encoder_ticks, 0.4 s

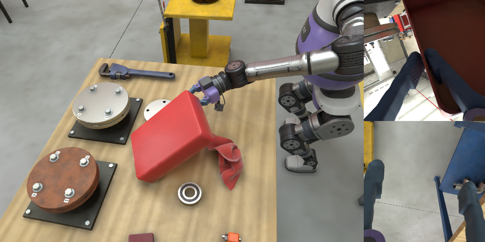R joints 119 9 -91 81 -62 98 -107, 445 6 200, 0 0 -100, 0 100 0, 100. L joints -39 115 18 87 -163 39 -75, 622 670 138, 79 57 -23, -57 82 5, 2. Torso joints 160. Camera 455 1271 809, 17 -62 -77, -98 -20 -6
3400,2150,1015,2965,1340,3164,836,100,1602,3352,2255,3035,189,2496,1191,2,160

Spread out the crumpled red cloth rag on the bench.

3400,2152,1015,2969,1339,3162,837,100,1458,3175,2563,3144,180,2594,972,0,161
